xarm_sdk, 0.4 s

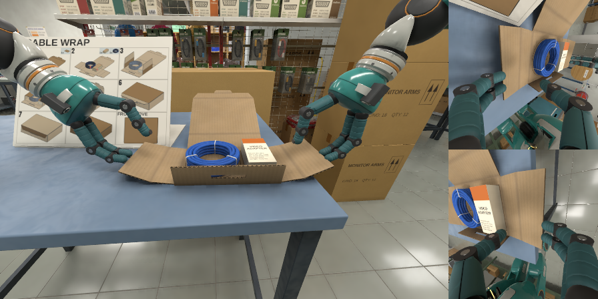R 400 -336 916, 18 42 -89, -36 -81 -46, 58, tips 0 -37 145, 12 38 147, -12 38 147. L 547 -5 924, -27 -65 -71, -28 -65 70, 56, tips 0 37 145, 12 -37 147, -12 -37 147. Base. Head -25 27. Camera 191 -38 1067, 81 -38 -46, -42 -91 0
right.set_servo_cartesian([400.0, -335.6, 915.6, -152.8, 0.4, -23.7])
right.set_gripper_position(390)
right.move_thumb(0.0, -36.9, 145.0)
right.move_index(11.5, 38.0, 146.8)
right.move_middle(-11.5, 38.2, 146.9)
left.set_servo_cartesian([547.2, -5.2, 924.4, 135.3, 0.0, -23.0])
left.set_gripper_position(377)
left.move_thumb(0.0, 36.5, 145.5)
left.move_index(11.5, -36.6, 146.6)
left.move_middle(-11.5, -36.5, 146.5)
base.move(0.0, 0.0, 0.0)
head.move(-24.9, 27.1)

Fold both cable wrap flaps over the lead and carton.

right.set_servo_cartesian([402.1, -328.7, 919.7, -152.1, 0.4, -23.5])
right.set_gripper_position(289)
right.move_thumb(0.0, -37.1, 145.1)
right.move_index(11.5, 30.2, 146.9)
right.move_middle(-11.5, 28.9, 146.1)
left.set_servo_cartesian([543.6, -13.2, 928.6, 134.4, 0.1, -23.3])
left.set_gripper_position(274)
left.move_thumb(0.0, 36.9, 145.9)
left.move_index(11.5, -29.0, 146.3)
left.move_middle(-11.5, -29.9, 145.7)
